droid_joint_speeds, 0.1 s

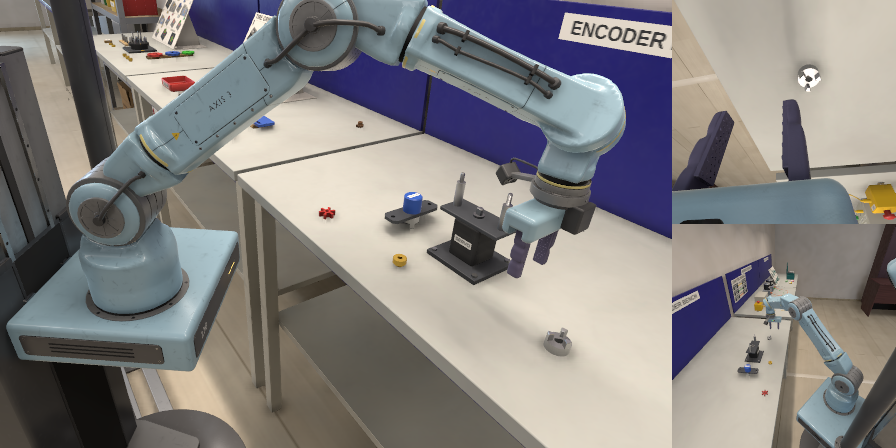R joints -1 45 -15 66 -13 83 13, 681 -76 147, -1 0 -100, 78 63 -1, 47. Torso joints 507. Base. Camera 424 -626 497, -4 86 -50, 100 6 3

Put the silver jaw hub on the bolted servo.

[0.06, 0.67, -0.11, -0.85, 0.07, 0.31, 0.51, 0.35, 0.001, 0.000, 0.000, 0.00]
